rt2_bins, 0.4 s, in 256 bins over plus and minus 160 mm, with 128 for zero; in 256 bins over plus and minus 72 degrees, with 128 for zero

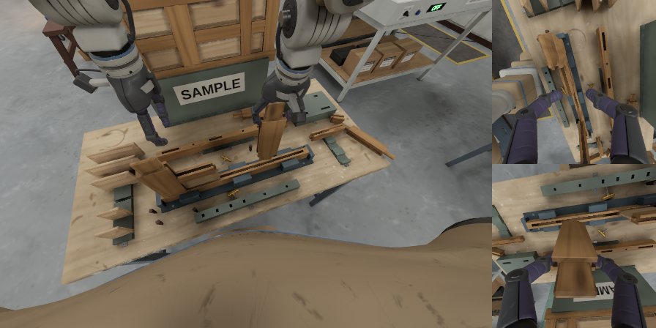R 399 -120 289, 20 3 -98, -3 100 2, 53, tips 0 -36 146, 0 34 147. L 379 146 312, 0 2 -100, 100 -1 0, 37, tips 0 27 146, 0 -26 146. Base. Camera 105 -8 609, 47 -7 -88, -13 -99 0

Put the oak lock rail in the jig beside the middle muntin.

0 129 128 128 128 128 128 180 128 128 128 128 128 128 129 128 128 128 128 128 181 128 128 128 128 128 128 111 122 146
